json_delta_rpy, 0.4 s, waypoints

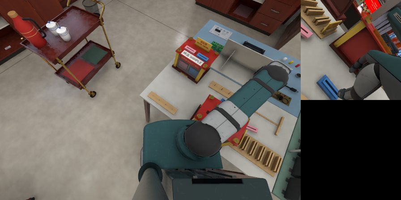R 369 -407 903, 8 15 -98, -77 64 3, 32, tips 15 14 125, 15 80 126, 6 44 75. Base. Head 0 66. Camera 0 173 1716, 41 0 -91, 0 -100 0

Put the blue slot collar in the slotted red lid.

{"arm": {"position": {"x": 0.7, "y": 0.0, "z": -88.4}, "rotation": {"roll": -0.4, "pitch": -0.2, "yaw": 0.1}, "thumb": {"thumb_x": 0.1, "thumb_y": 0.1, "thumb_z": 0.0}, "middle": {"middle_x": 0.0, "middle_y": -0.1, "middle_z": 0.0}}}
